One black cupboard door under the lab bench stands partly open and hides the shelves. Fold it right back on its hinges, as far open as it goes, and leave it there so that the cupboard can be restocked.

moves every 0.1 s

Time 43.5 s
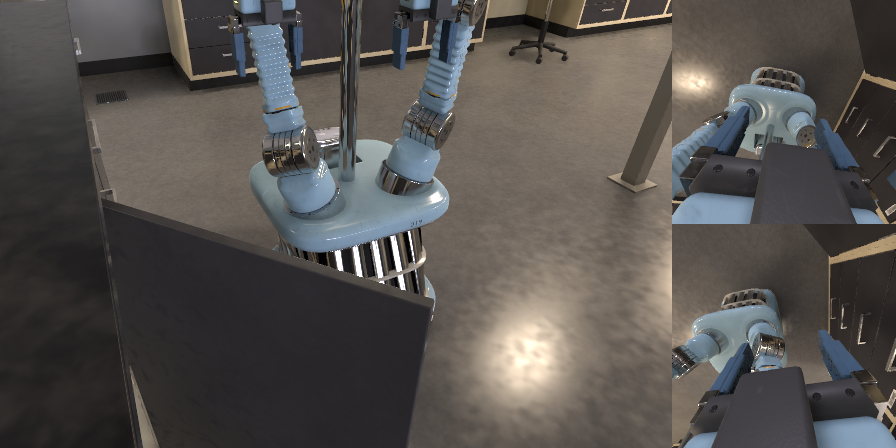C535 R469571471501600501411501455094e455553538 L540571484500600500410500456094e568552546

R500498501 L500499501
R500499499
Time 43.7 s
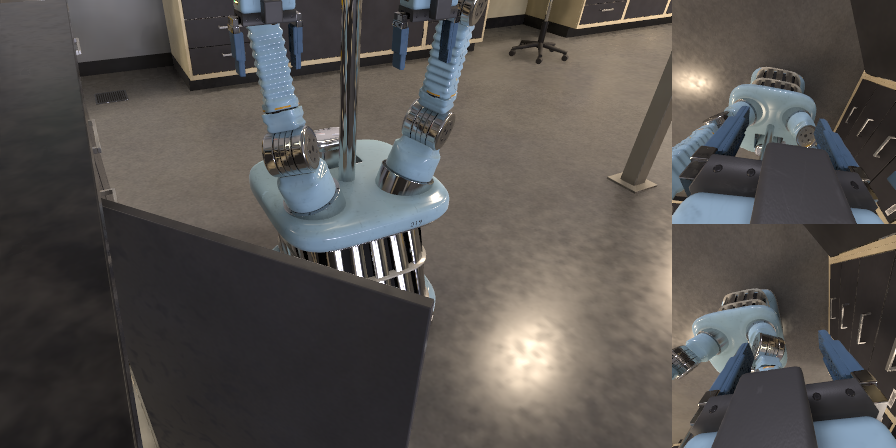C535 R469570471501600501411501455094e455553538 L540571484500600500410500456094e568552546

R500500497499499500500
R500500492498498499500
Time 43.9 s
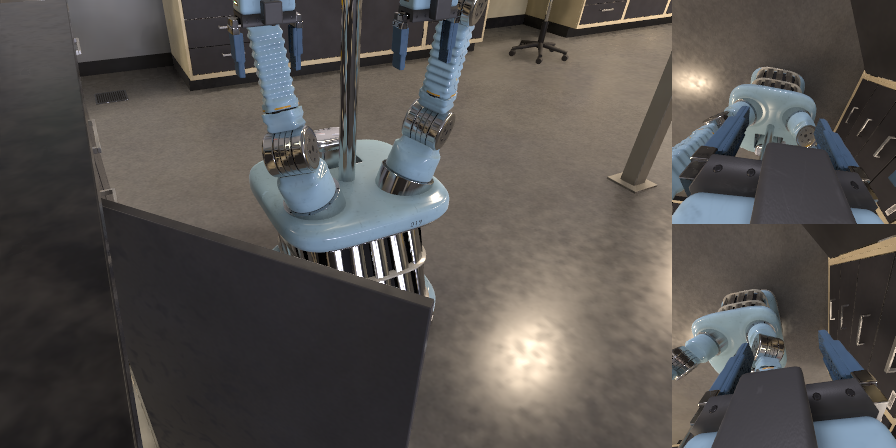C535 R469571470501600501411501455094e455553537 L540571484500600500410500456094e568552546

R500501486497496499497
R500502479496495498500
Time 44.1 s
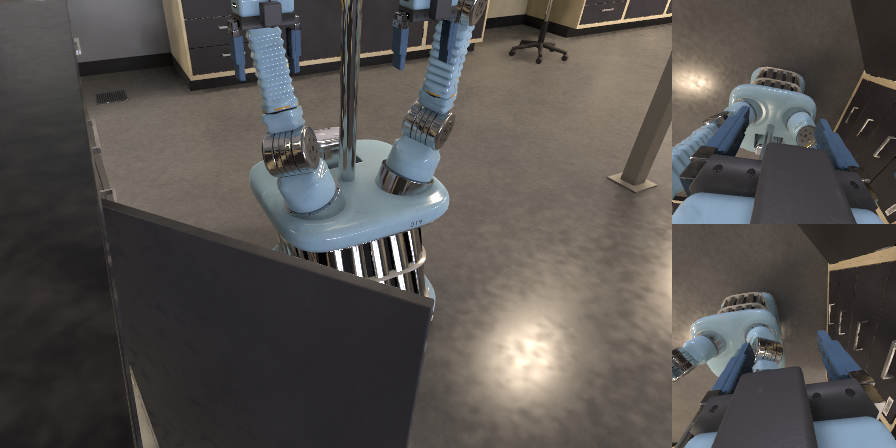C535 R469571467502600499412501452091e454553536 L540571484500600500410500456094e568552546

R500503474495494498500
R500503469494494498500
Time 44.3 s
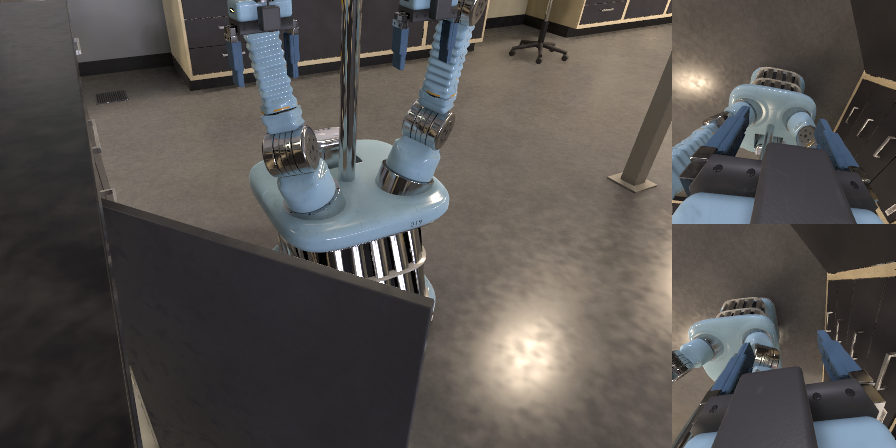C535 R469572461504600495415501448091e453553533 L540571484500600500410500456094e568552546

R500504465494493498495
R500505462493492497500
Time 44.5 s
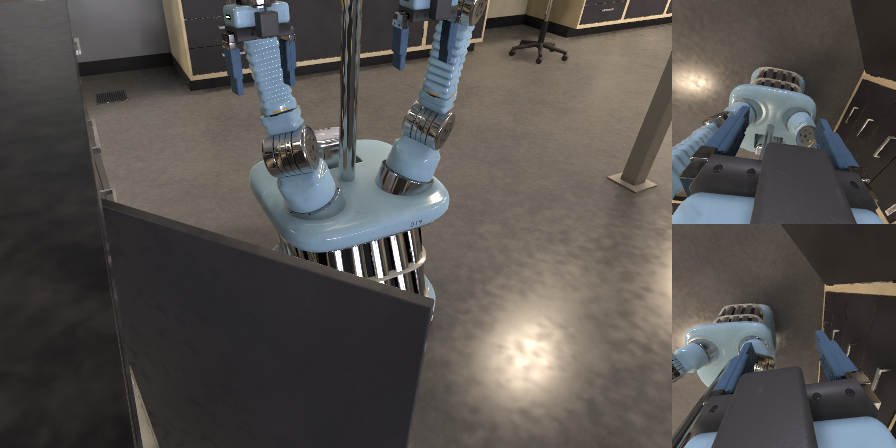C535 R468574453506600492417500444086e452553529 L540571484500600500410500456094e568552546

R500505459492490496497
R499506455491490496500
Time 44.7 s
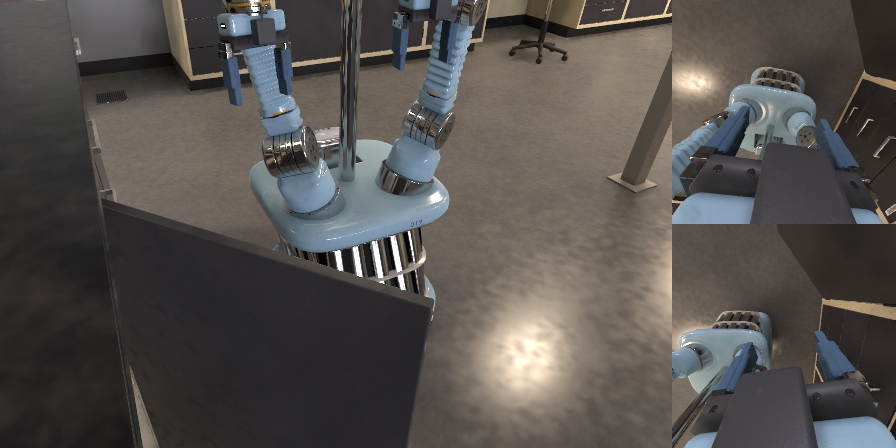C535 R468575445509599487422499438083e451553524 L540571484500600500410500456094e568552546

R499507453491490497497
R500507451491489497500
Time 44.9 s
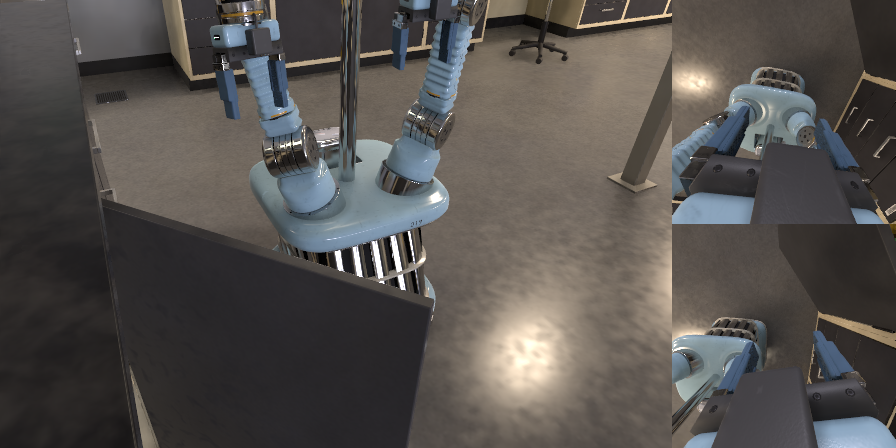C535 R468577435512598482426497433080e450553518 L540571484500600500410500456094e568552546

R500507451491489496497
R500507450490489496500
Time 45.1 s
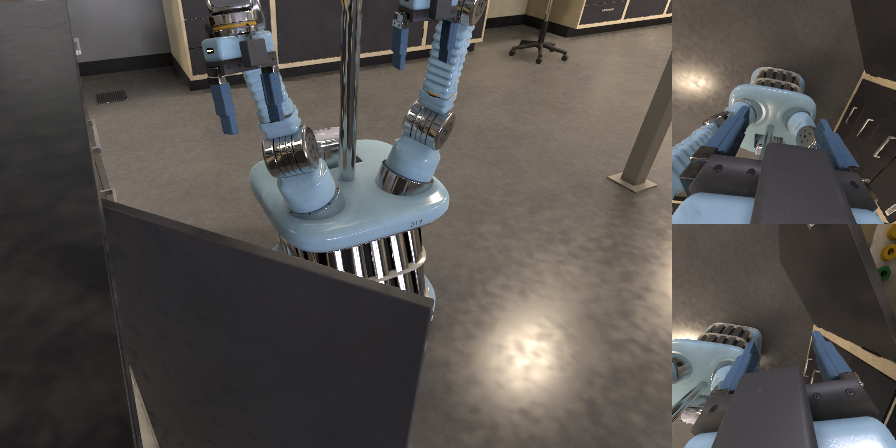C535 R468579424517596478432495427077e449554512 L540571484500600500410500456094e568552546

R500506449490489496497
R501506450490489496500
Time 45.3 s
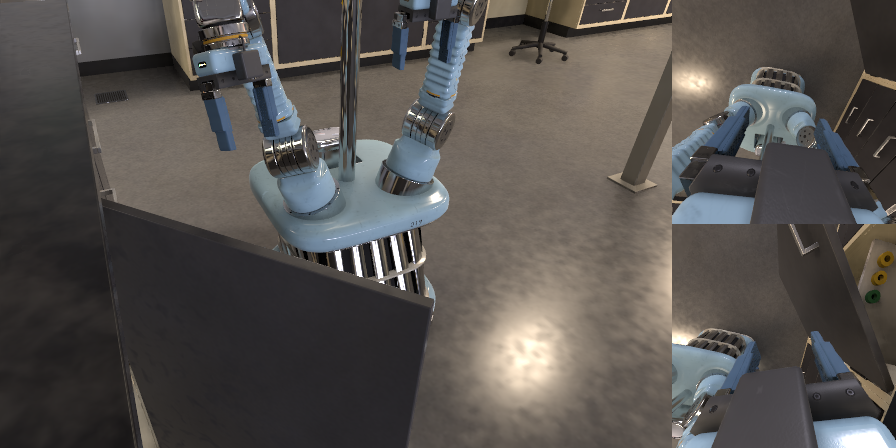C535 R468580414521594473437492422074e448555505 L540571484500600500410500456094e568552546

R500506451490489496497
R500506453490489496500
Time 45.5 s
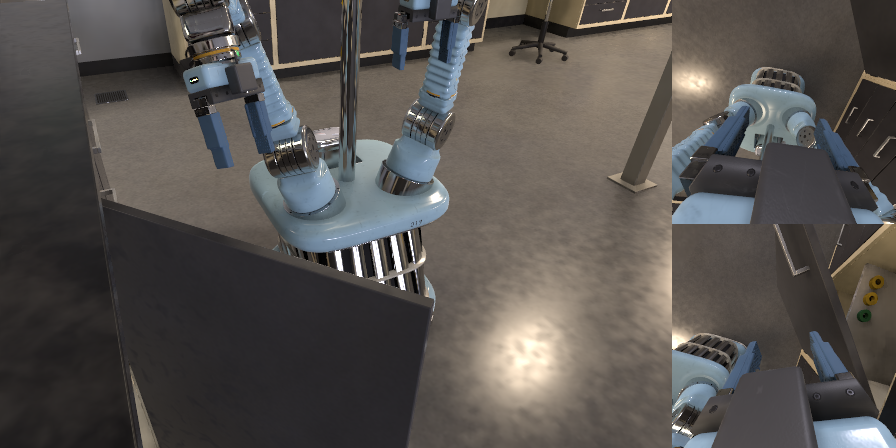C535 R468582404526592469444489418071e448557498 L540571484500600500410500456094e568552546

R500505455491490496500
R501504458492491497500
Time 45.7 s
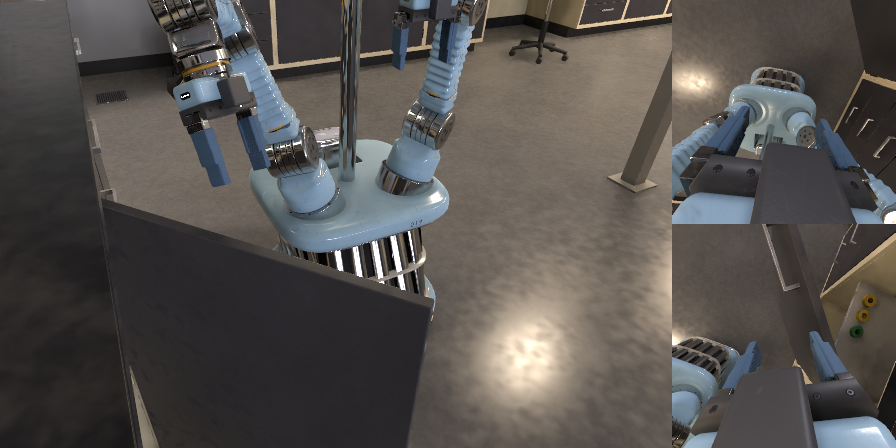C535 R468583395531589466449486415071e447559491 L540571484500600500410500456094e568552546

R501503460492491497496
R501503464493492497500
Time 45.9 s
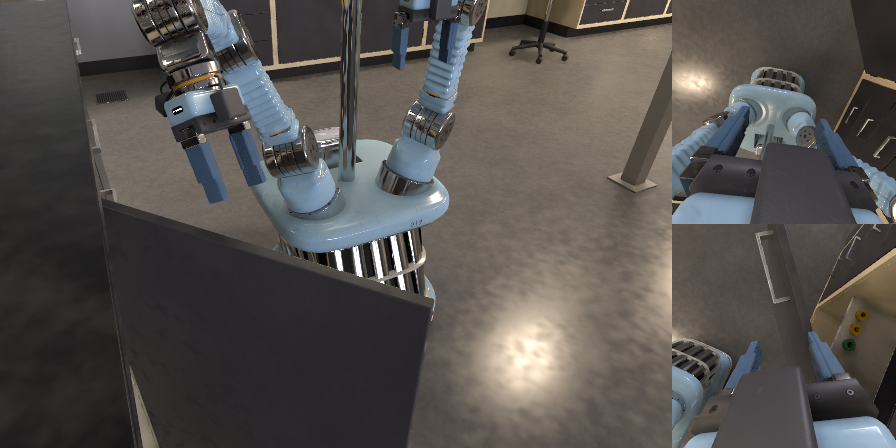C535 R468585386535587464454482413067e447562484 L540571484500600500410500456094e568552546

R501503468493493497500
R500502473494494498500
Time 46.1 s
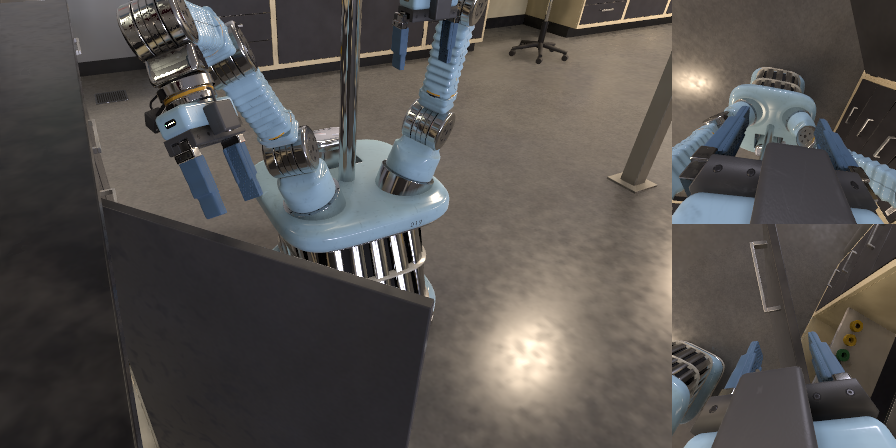C535 R468586380538585463458480411067e447566477 L540571484500600500410500456094e569552546

R500501478495495498500
R500501484497497499500
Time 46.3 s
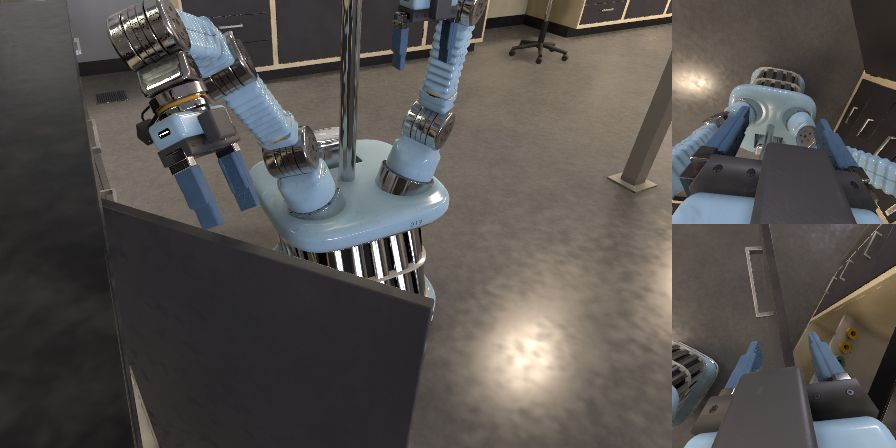C535 R468586375540583462461478411067e448569472 L540571484500600500410500456094e569552546

R500500490498498499500
R501498495498499499500
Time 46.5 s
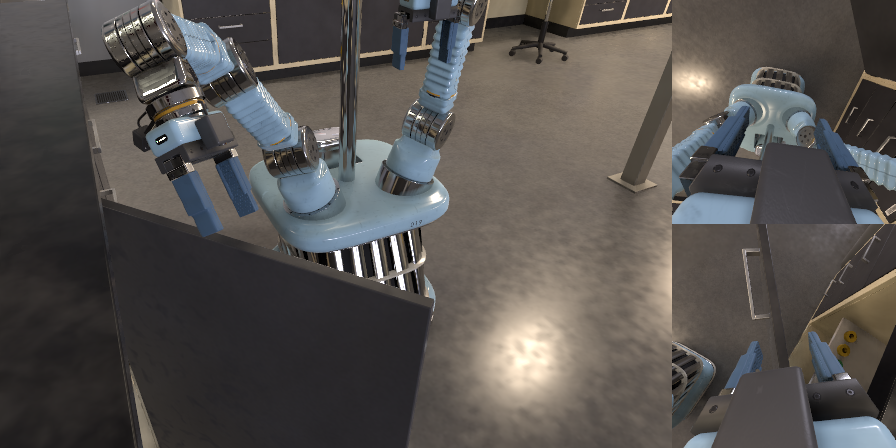C535 R468587374541582461462477410067e448571469 L540571484500600500410500456094e569552546

R500498499
hold
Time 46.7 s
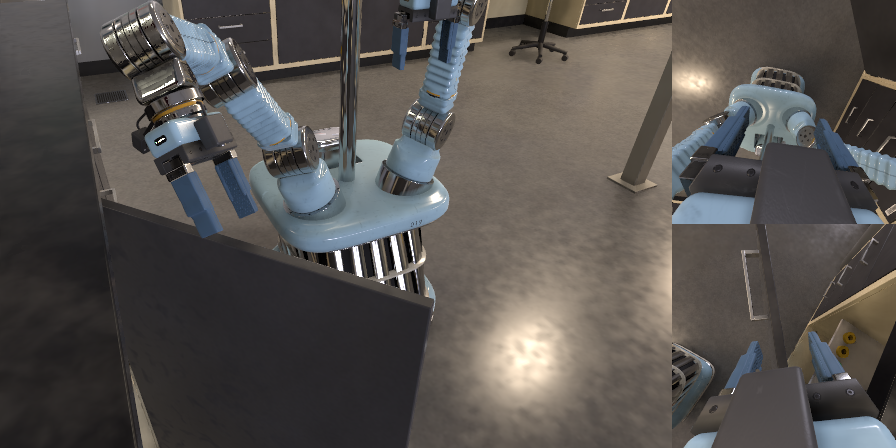C535 R468587373542582461462477411067e448571469 L540571484500600500410500456094e569552546

hold
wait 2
R501497501
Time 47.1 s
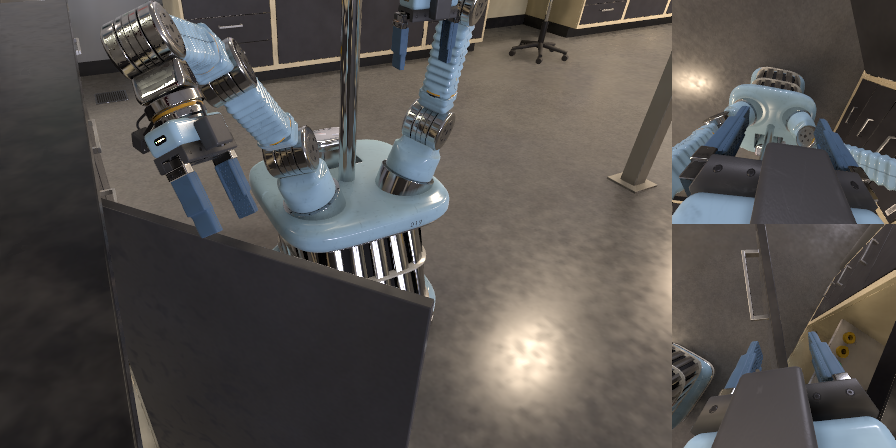C535 R468587373542582461462477411067e448571470 L540571484500600500410500456094e568552546

R501496502
R501496502
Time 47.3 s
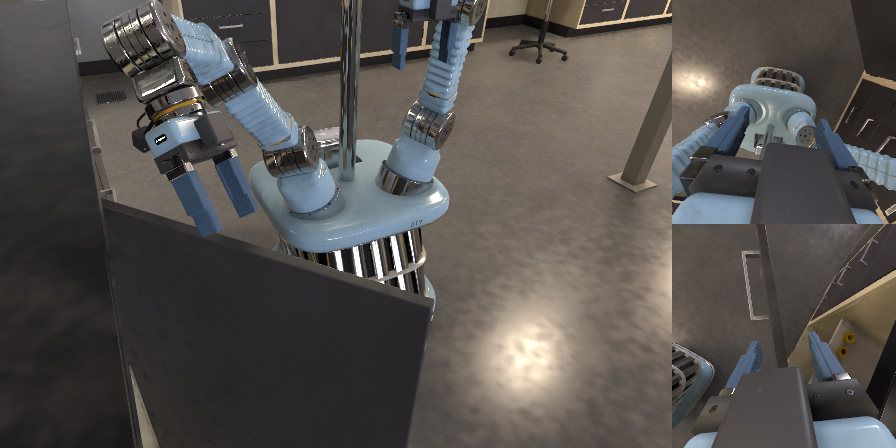C535 R468586373542582461462477411067e448571469 L540571484500600500410500456094e568552546

hold
hold
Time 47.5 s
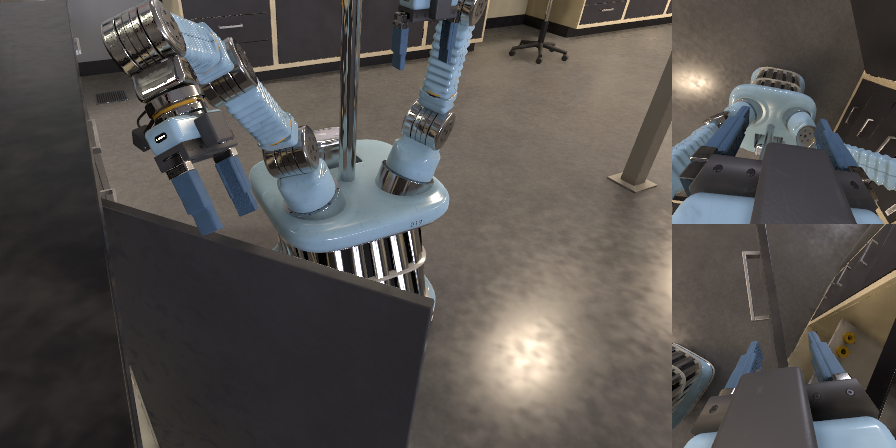C535 R468586374542582461462476411067e448571469 L540571484500600500410500456094e568552546

R501501501501500500500
R501503501502500499500
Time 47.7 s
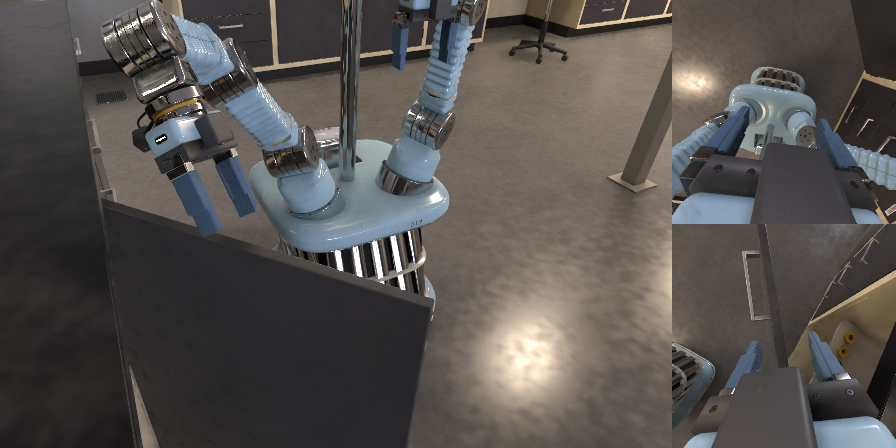C535 R468587373542582461462477410067e448571469 L540571484500600500410500456094e568552546

R502507501504500499500
R504511501505500498500
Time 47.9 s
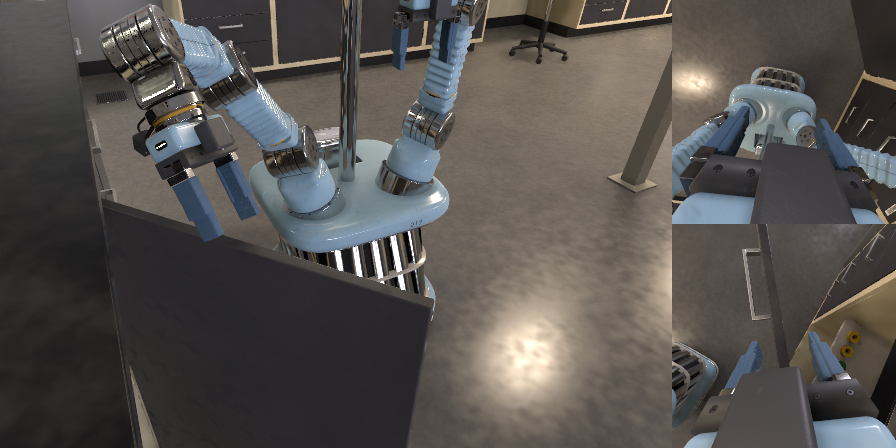C535 R468589373543583464462481410067e448572468 L540571484500600500410500456094e568552546

R505515501506500497500
R505516501507500497494
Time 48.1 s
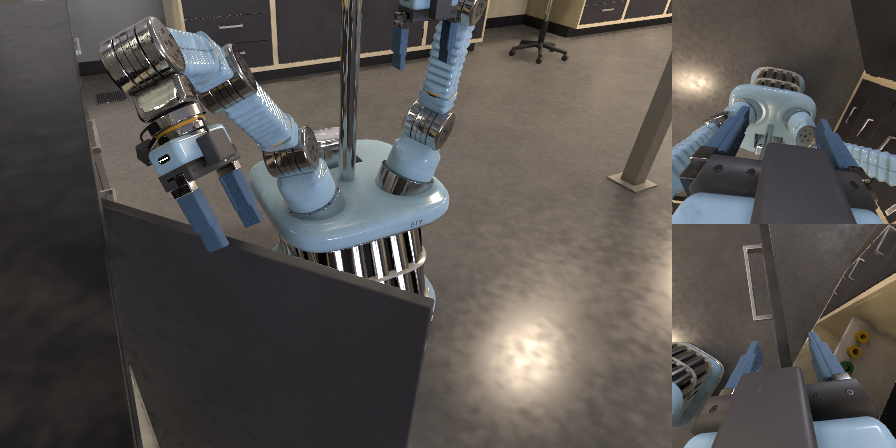C535 R469592373545583467461485409067e448573467 L540571484500600500410500456094e568552546

R505517500508500497500
R505517500508500497500
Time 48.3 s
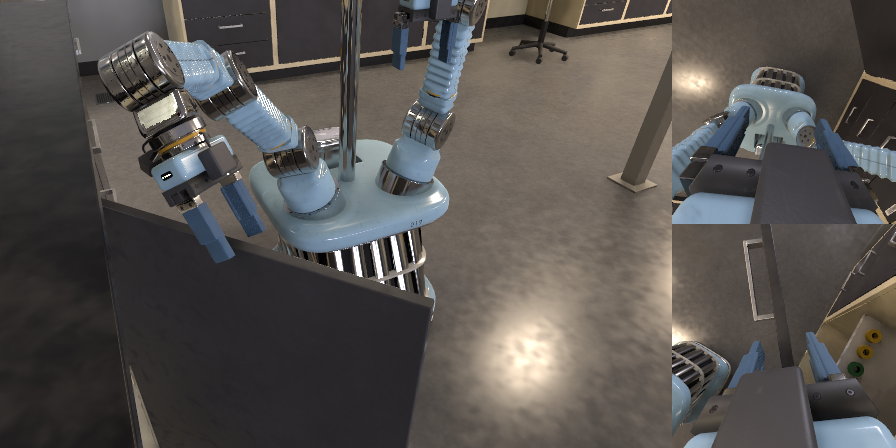C535 R470596373546584472461491408061e448575464 L540571484500600500410500456094e569552546

R505515501506500497493
R504513501506500497500
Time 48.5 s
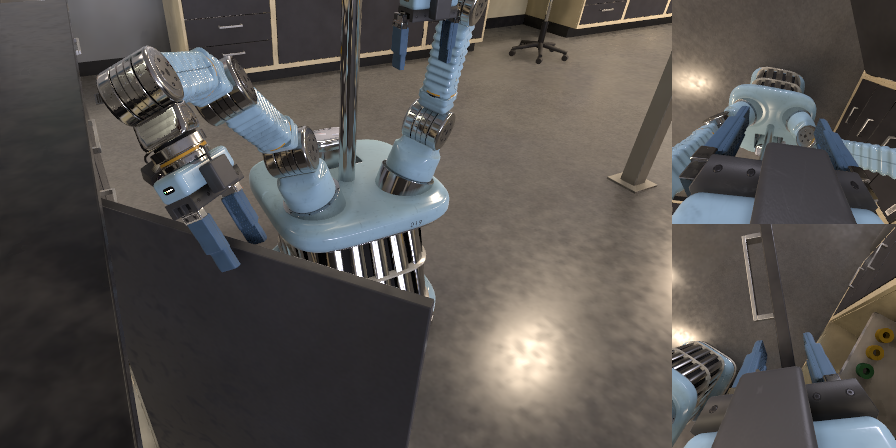C535 R471599373548584476461496408054e448577463 L540571484500600500410500456094e569552546

R503509501504500498493
R502506500503500499500
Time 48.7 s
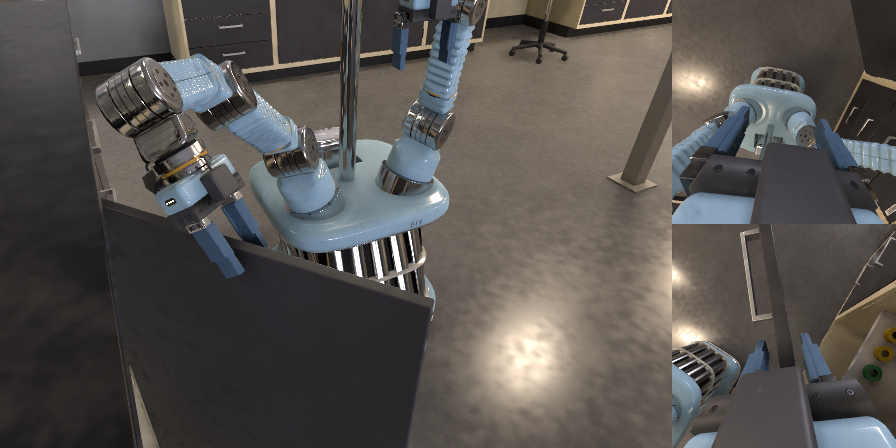C535 R472601373549584479461500408047e448578461 L540571484500600500410500456094e569552546

hold
hold
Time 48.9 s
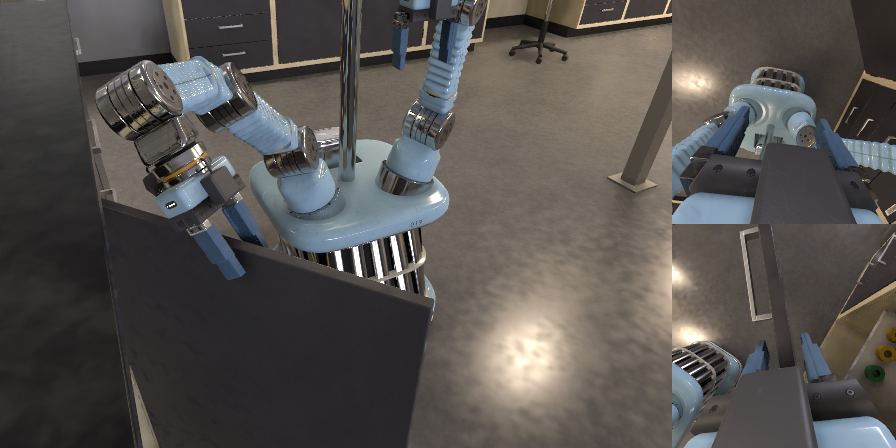C535 R472602373549584479461501408047e448579460 L540571484500600500410500456094e569552546

hold
R501498501500500500493
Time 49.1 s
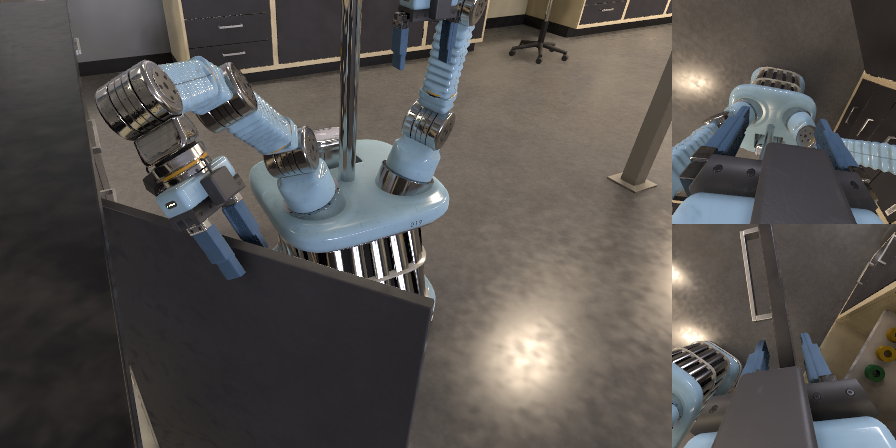C535 R472602373549584479461500408041e448579460 L540571484500600500410500456094e569552546

hold
R500498501500500500493
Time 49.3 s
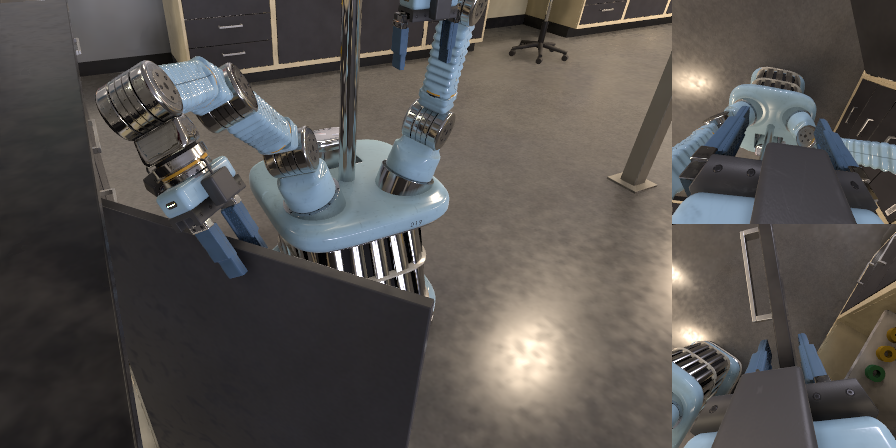C535 R472602373549584480461501408034e449579460 L540571484500600500410500456094e569552546

hold
R500498502500500500493
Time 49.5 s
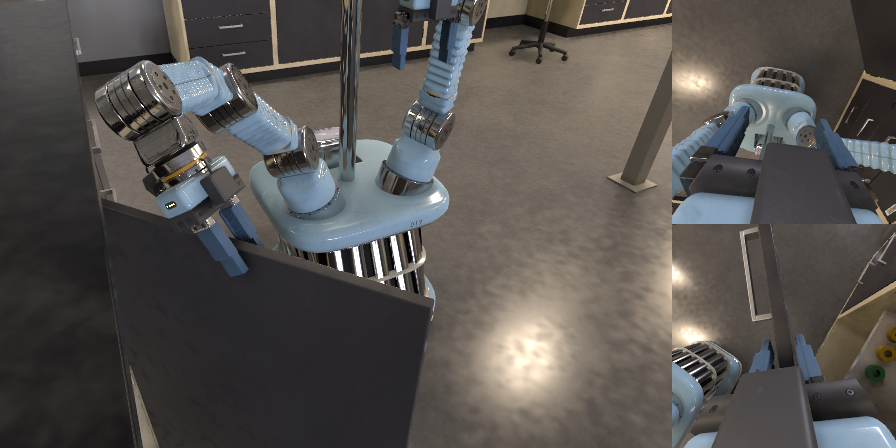C535 R472602373549584480461501408027e449579460 L540571484500600500410500456094e569552546

hold
R501498501500500500493
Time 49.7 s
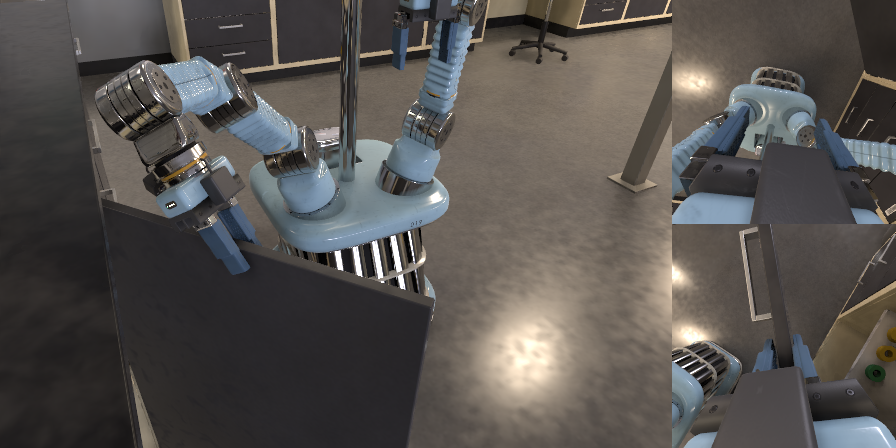C535 R472602373549584480461501408023e449579460 L540571484500600500410500456094e569552546

hold
R501498501499500500493
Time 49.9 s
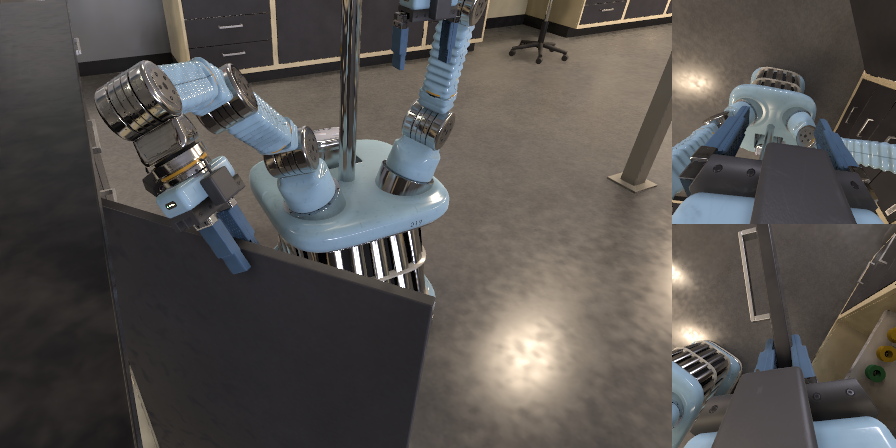C535 R472602373550584480461501408023e449579460 L540571484500600500410500456094e569552546

hold
hold
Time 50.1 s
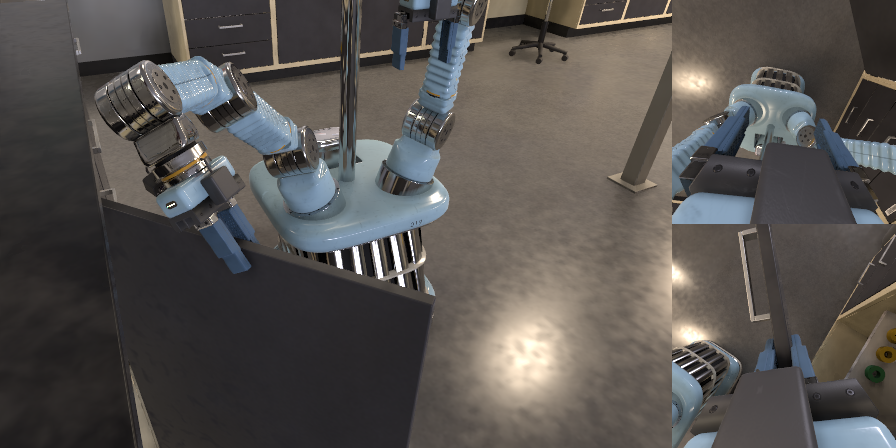C535 R472602373550584480461501408022e448579460 L540571484500600500410500456094e569552546

R500498501500501500504
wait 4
R501498501
R502498503500500500500
R503498505500499500500
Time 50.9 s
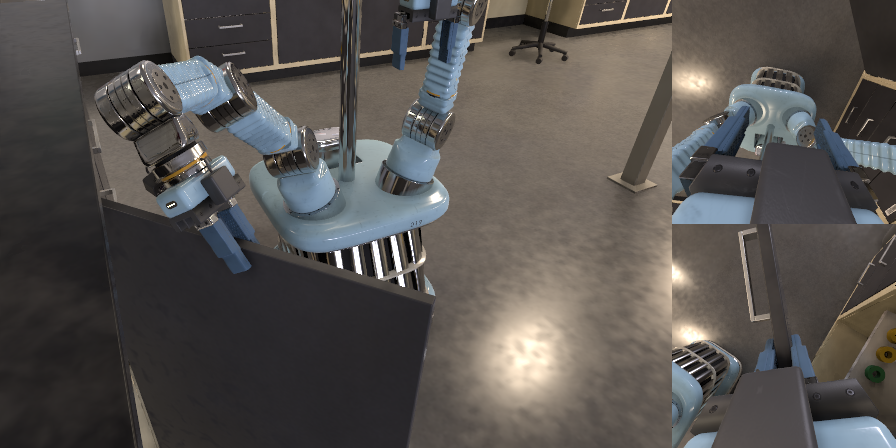C535 R472602373550584480462501408022e448579461 L540571484500600500410500456094e569552546

R504498508500498500500
R505498511500497500500
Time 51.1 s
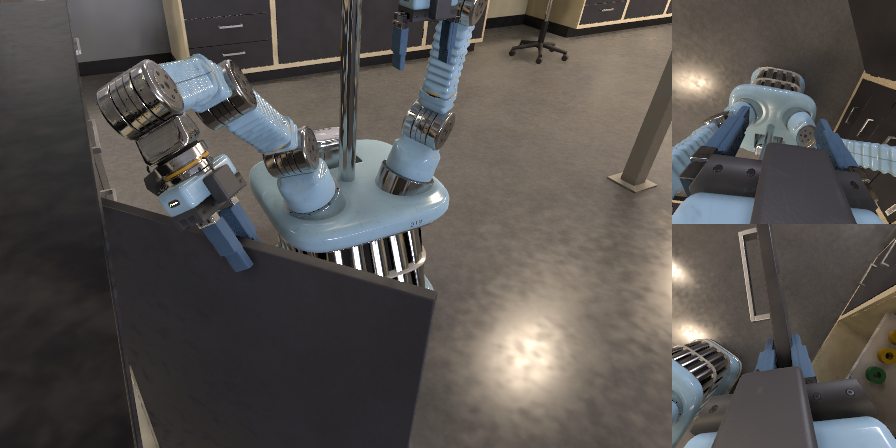C535 R472602375550584481463500407022e448578462 L540571484500600500410500456094e569552546

R506498513500496500500
R506498515500495500500
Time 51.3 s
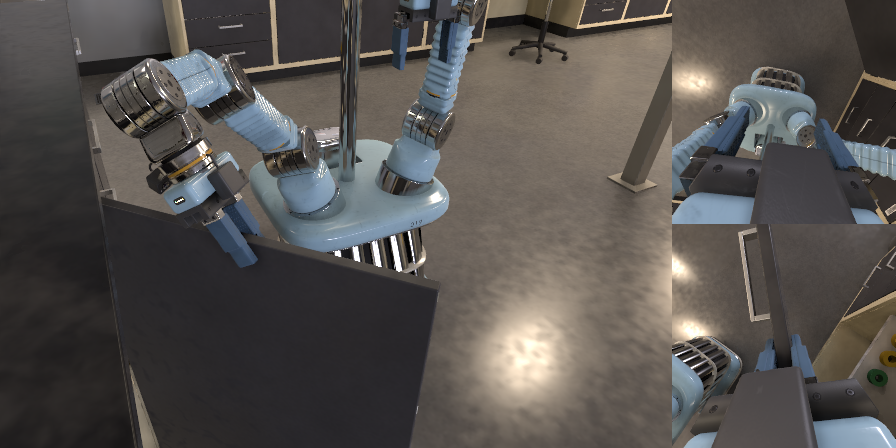C535 R473602377551584482467500406022e447576464 L540571484500600500410500456094e569552546

R506498516500495500500
R507498518500494500500
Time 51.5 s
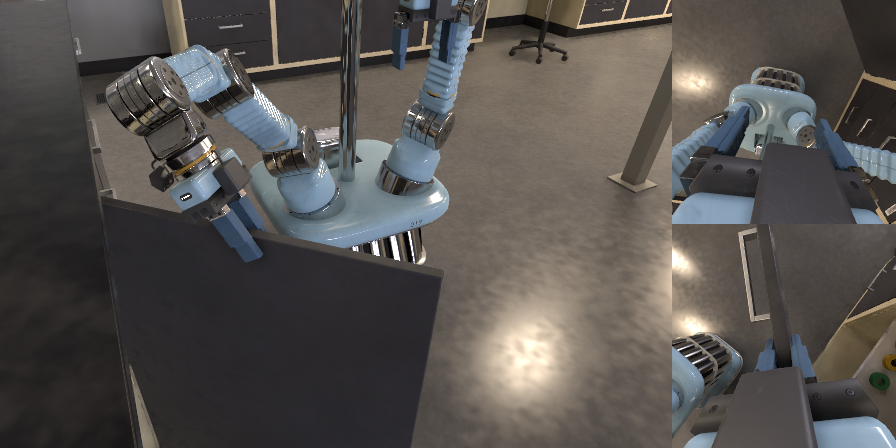C535 R475602380552584485471500404023e446574466 L540571484500600500410500456094e569552546

R507498520500493500500
R507498521500493500500
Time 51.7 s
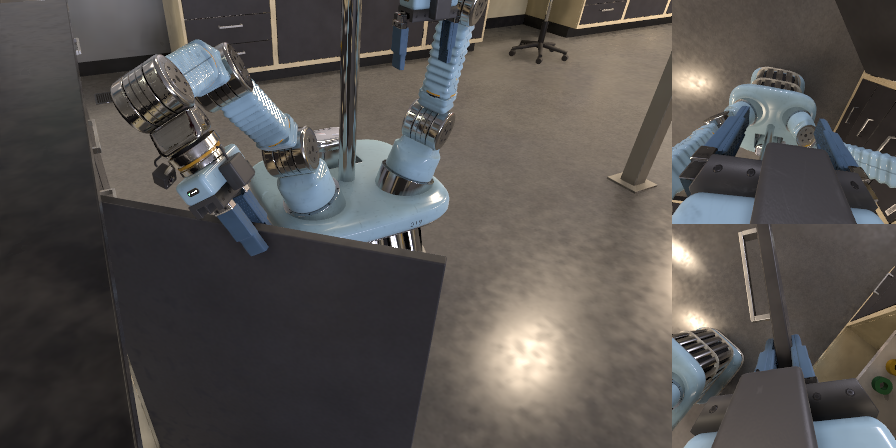C535 R476602384552584487476500403023e446572469 L540571484500600500410500456094e569552546

R507498522500492500500e494493513
R507499523500492500500
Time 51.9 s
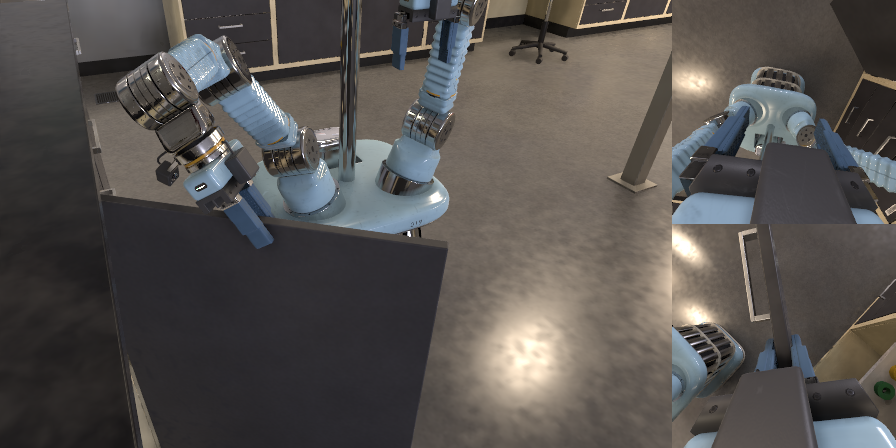C535 R477602388553584490482500402023e445570472 L540571484500600500410500456094e569552546

R506499524500492500500
R506499525501491500500
